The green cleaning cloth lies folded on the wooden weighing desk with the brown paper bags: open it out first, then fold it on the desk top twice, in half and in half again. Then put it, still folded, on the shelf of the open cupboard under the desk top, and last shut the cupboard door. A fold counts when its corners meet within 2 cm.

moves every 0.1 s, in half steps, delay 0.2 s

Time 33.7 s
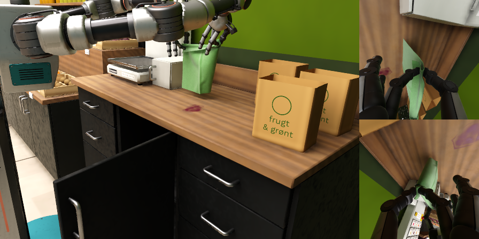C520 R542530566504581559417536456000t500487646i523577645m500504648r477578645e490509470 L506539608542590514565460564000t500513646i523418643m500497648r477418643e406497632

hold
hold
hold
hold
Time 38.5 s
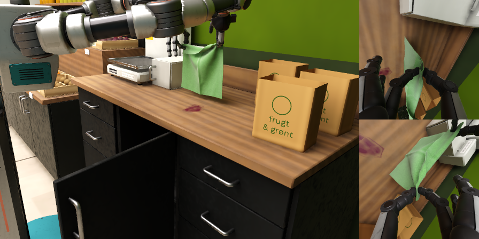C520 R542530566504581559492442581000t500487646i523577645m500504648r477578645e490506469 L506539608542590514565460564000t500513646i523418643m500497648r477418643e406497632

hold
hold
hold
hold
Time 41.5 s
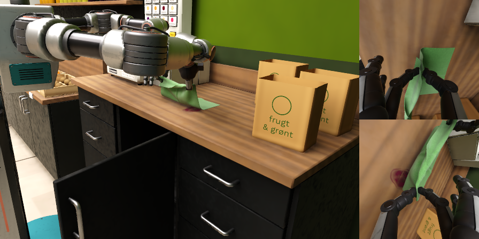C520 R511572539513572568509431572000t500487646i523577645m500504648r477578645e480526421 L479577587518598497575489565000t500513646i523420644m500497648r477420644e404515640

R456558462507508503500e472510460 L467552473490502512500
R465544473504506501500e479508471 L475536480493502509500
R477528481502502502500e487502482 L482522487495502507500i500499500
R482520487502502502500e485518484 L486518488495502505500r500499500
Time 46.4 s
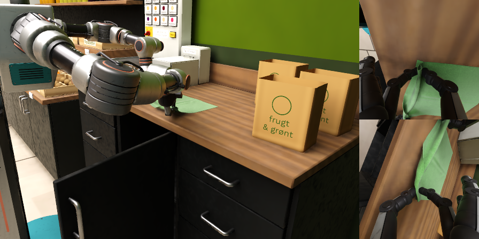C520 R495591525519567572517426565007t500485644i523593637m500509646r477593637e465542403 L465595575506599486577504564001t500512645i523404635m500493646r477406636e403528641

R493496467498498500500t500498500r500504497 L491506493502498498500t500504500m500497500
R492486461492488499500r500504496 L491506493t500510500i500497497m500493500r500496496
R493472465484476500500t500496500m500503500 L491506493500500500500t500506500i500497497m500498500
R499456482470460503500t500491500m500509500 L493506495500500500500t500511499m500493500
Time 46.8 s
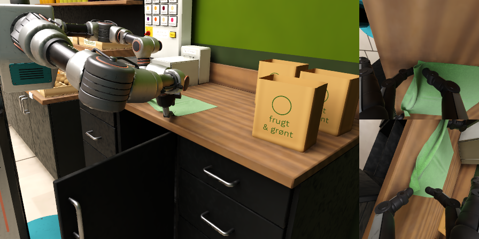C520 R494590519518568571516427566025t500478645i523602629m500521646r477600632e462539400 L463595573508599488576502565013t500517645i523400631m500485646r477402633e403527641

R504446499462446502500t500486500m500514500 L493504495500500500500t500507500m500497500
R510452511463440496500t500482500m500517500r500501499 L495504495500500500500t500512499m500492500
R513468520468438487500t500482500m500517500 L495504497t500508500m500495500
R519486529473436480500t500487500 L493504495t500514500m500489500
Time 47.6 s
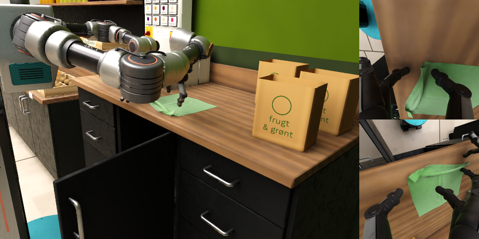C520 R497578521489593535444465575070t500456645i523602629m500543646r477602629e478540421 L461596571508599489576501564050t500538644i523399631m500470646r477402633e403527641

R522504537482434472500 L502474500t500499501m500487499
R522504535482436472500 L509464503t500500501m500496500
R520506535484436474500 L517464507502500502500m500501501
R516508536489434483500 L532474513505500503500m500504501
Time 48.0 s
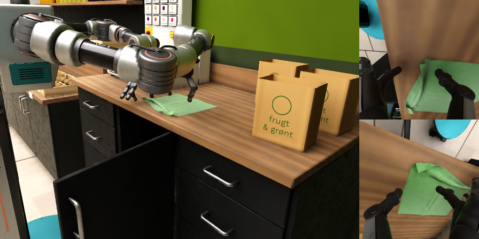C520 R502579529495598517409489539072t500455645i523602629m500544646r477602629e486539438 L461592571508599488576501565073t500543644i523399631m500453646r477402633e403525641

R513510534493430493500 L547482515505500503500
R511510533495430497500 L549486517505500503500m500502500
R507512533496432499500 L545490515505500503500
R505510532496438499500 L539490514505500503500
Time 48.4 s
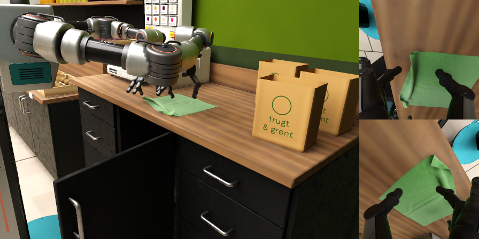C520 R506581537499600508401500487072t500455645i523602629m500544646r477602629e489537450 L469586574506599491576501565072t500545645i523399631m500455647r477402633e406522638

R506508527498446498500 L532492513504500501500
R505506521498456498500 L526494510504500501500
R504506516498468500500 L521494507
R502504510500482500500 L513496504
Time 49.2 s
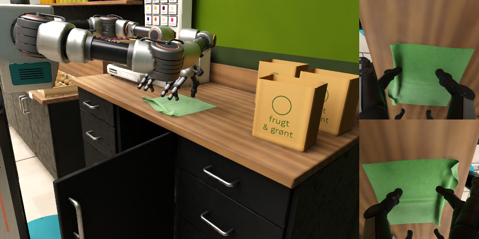C520 R508584545496600503424499435072t500455645i523602629m500544646r477602629e490536463 L479584578503600495576501565072t500545645i523399631m500456646r477402633e411520631

R476506459503500504500 L506510461495500497500
R470508450505500505500 L506510448493500495500
R467508446505500505500 L506510446493500495500
R465508447505500505500 L506512446493500495500
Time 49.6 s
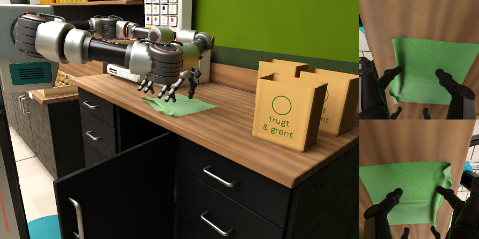C520 R504585539494600505424499435072t500455645i523602629m500544646r477602629e490537457 L480585573504600493576501565072t500545645i523399631m500456646r477402633e413521629

R468508448505500505500 L506514448493500493500e515502477
R468512448505500505500 L507516452495500495500e509508480
R470514452503500506500 L506520461495500495500e509518482
R479524467503500506500 L505528477e503518491
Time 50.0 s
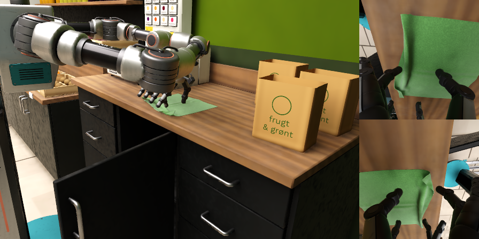C520 R497587527491599509424499436072t500455645i523602629m500544646r477602629e487539443 L482588561509599488576501564072t500545645i523399631m500456646r477402633e415523624

R487534482 L503532493e503516493
R495532493 L504528501
R495526497 L502522502
R498512498 L500512500
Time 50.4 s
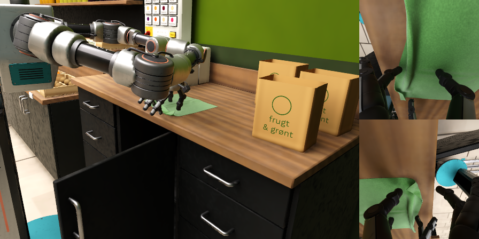C520 R492593521489599511424499436072t500455645i523602629m500544646r477602629e483541433 L483594556510599487576501565072t500545645i523399631m500456646r477402633e417527621

hold
hold
R502502500
hold
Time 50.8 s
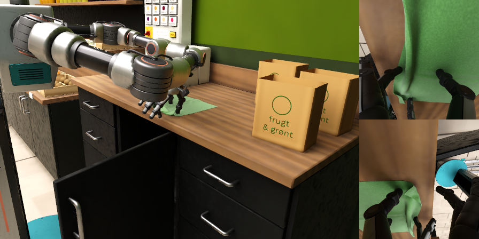C520 R492595520489599511424498436072t500455645i523602629m500544646r477602629e483543433 L483596556511598486576501565072t500546645i523399631m500456646r477402633e417528621

Lt500500501
R498500498 Lt500503501m500497501
R493500493 L498506498m500496501
R488500490 L495506497t500506500m500493501
R488502490 Lt500506500m500492501
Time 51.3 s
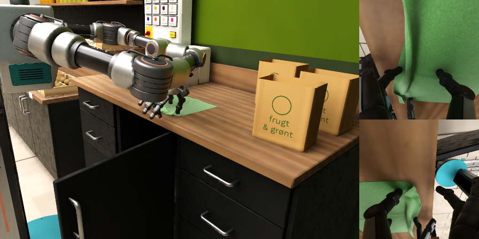C520 R491595520489599511424498436072t500455645i523602629m500544646r477602629e483543432 L483596556511598486576501565072t500546645i523399631m500456646r477402633e417528621

R488502490 L497506496t500507500m500490501
R488500490 L495506497m500489500
R488500490 L493506497500500500500m500489500
R488500488 L495506497t500504499m500489499
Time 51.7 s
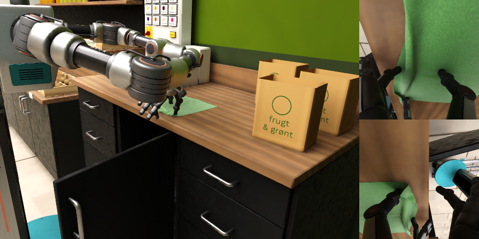C520 R489595518489599511424498436072t500455645i523602629m500544646r477602629e482543430 L482596556510598486576501565080t500551645i523399631m500453647r477402633e417528621

R488502488 L495506497t500505499m500491499
R488502490 L495506497t500505499m500492499
R488500490 L495504497t500506500m500493499
R488500488 L495504497t500505500
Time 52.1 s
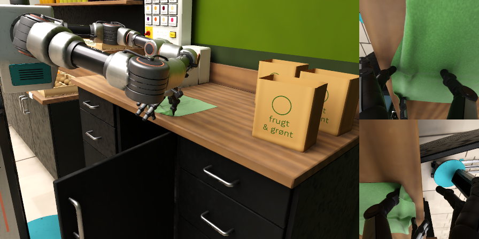C520 R486595515489599511424499436072t500455645i523602629m500544646r477602629e481542427 L481596555511598486576501565097t500557645i523399631m500442647r477402633e417528621

R488502488 L495504497t500507500m500495499
R488502488 L496504499
R490502489 L498504498m500502501
R491502491 Lt500503500m500504501
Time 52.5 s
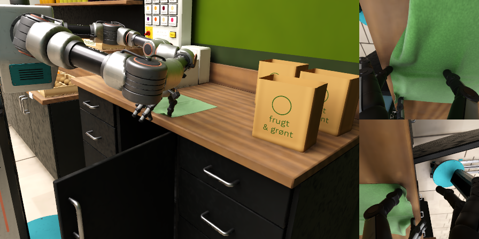C520 R483595513489599511424499436072t500455645i523602629m500544646r477602629e479542424 L480596554511598486576501565110t500563644i523399631m500435646r477402633e417528621

R493502493 Lt500501500m500505501
R497502496 Lt500498501i500498498m500504501
Lt500491502i500499499m500511502r500497497
Rt500501500 L500504502t500486503i500503502m500518503r500501500
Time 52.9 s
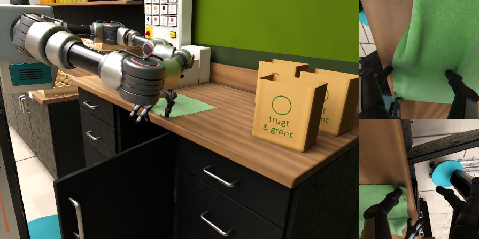C520 R481596511489599511424499436073t500454645i523602629m500544646r477602629e478542422 L480596554511598486576501565112t500566644i523399631m500436646r477402633e417528621

Lt500483502i500506505m500522502r500503503
Lt500486502i500507505m500518502r500505503
Rt500502500 Lt500490501i500505504m500512501r500504503
Lt500494500i500504503m500504500r500504503
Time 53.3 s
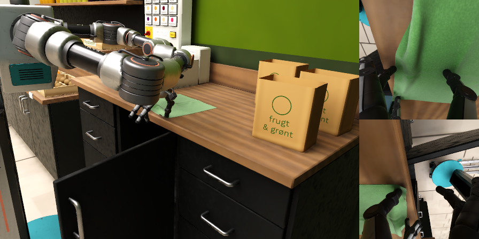C520 R481596510489599511424499436073t500454645i523602629m500544646r477602629e478542421 L480596554511598486576501565096t500560646i523404635m500446648r477405636e417528621

R500502500 L500500502m500501499r500507504
R497502496 L499486504t500496499i500499499r500502501
R497502494 L497470507t500492499i500497498m500507499r500498499
R495502495 L493464509t500487499i500498499m500515499r500501500
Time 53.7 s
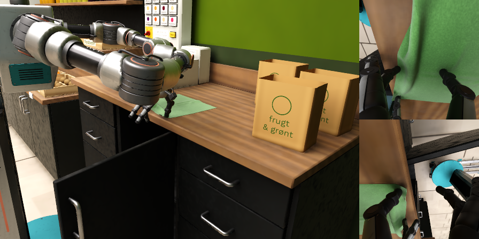C520 R481596510489599511424499436072t500454645i523602629m500544646r477602629e478542421 L479595554510598486576501565083t500553646i523410640m500453648r477410639e417528621

R495502495 L488470516502500502500t500500499i500486489m500500499r500486489
R495502495 L482484527505500503500t500499500m500501500
R497502494 L479494536505500505500t500501500m500497500
R497504494t500502500 L477498538505500505500t500498500
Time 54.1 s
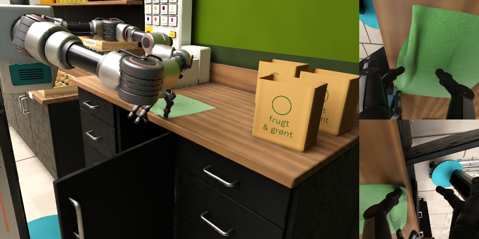C520 R480596509489599511424499436072t500454645i523602629m500544646r477602629e477542420 L478589556510599487576501565065t500544645i523408638m500462647r477410639e416524624

R495504495 L477500538505500503500t500496500
R495504495 L477500534505500503500t500499500m500503500
R497504494t500503500 L480500529505500505500t500494500i500502501m500511499r500503502
L486502524t500499500i500500499m500502500r500499500
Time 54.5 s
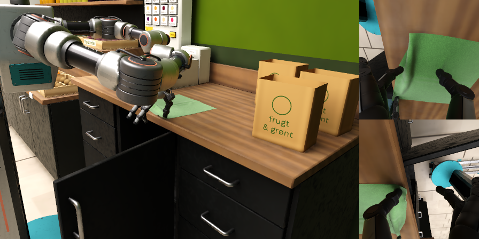C520 R479596508489599512424499435073t500454645i523602629m500544646r477602629e477541419 L473588564508599490576501565069t500545645i523398629m500459647r477398629e412522630

L490502516t500498500i500500499m500498500
Lm500494500
Li500499500
Rt500503500 L502500500i500500501
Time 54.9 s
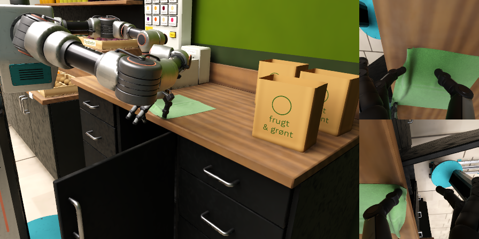C520 R479596508489599512424499435072t500454645i523602629m500544646r477602629e476541418 L469588570506600492576501565062t500543645i523399630m500463647r477398629e409521634

R500500500500500500500 L500500500i500500501
hold
hold
Rt500499500
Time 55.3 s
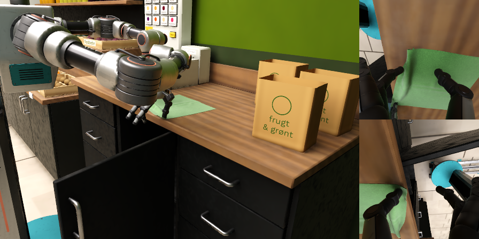C520 R479596508489599512424500436071t500455645i523602629m500544646r477602629e476541418 L469588570505600492576501565066t500543645i523397629m500459647r477397629e409521634

Li500499499
L503504491
Rt500499500 L507510477500502500500
Rt500499500 L509514466500504500500
L510516462500504500500
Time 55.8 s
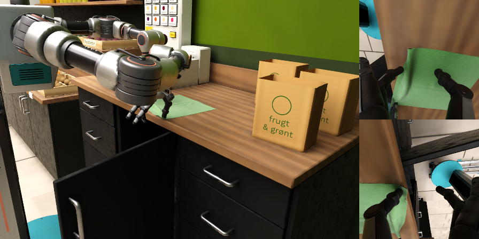C520 R479596508489599512424499436071t500455645i523602629m500544646r477602629e476541418 L469588568505600492576501565066t500543645i523398630m500459647r477397629e409521634

Rt500499500 L510518472502504500500
L508522485
Rt500499500 L504520501500502500500
L499514520
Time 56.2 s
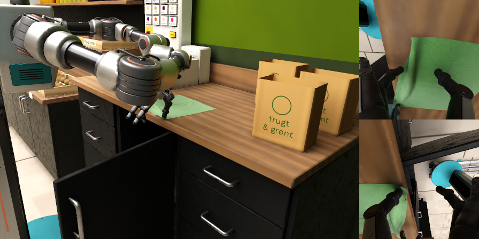C520 R479596508489599512424499436071t500455645i523602629m500544646r477602629e477541418 L471592562505600493578501562066t500543645i523399630m500459647r477397629e413523628

Rt500499500 L497508533
L496504537
L496502539
L498500541
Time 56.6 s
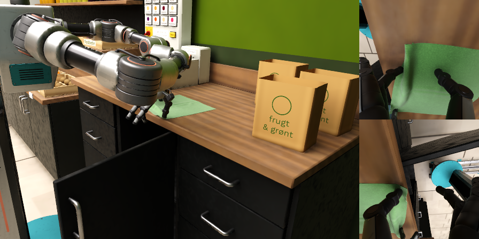C520 R479596508489599512424499436072t500455645i523602629m500544646r477602629e477541418 L471595566505600493579501562066t500543645i523399630m500459647r477397629e412525629

L500500538
L499500533
L499500522
L499500508
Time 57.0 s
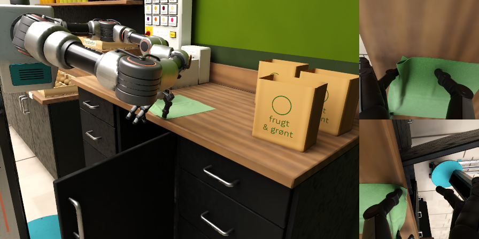C520 R479596508489599512424499436072t500454645i523602629m500544646r477602629e476541418 L471595575505600493579501562066t500543645i523399630m500459647r477397629e408525635

L500500502
hold
hold
L500504500
L500508500
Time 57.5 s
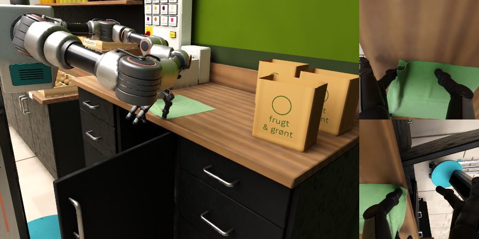C520 R479596508489599512424499436072t500454645i523602629m500544646r477602629e477541418 L471595577505600493579501562066t500543645i523399630m500459647r477397629e407525636

hold
L500508500t500503499m500497500
L498508498t500504500
L495508497t500504500m500496501
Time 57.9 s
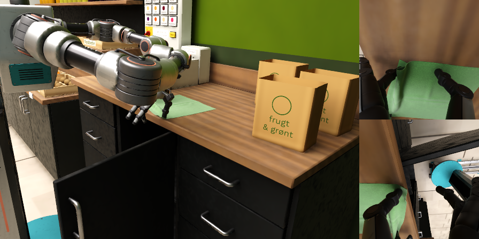C520 R478596508489599512424499436072t500454645i523602629m500544646r477602629e477541418 L471596577505600493579501562066t500543645i523399630m500459646r477397629e407526636

L495506497t500507500m500492501
L495506497t500504500m500493501
L493508497t500509500m500487501
L493508497t500504500m500491501
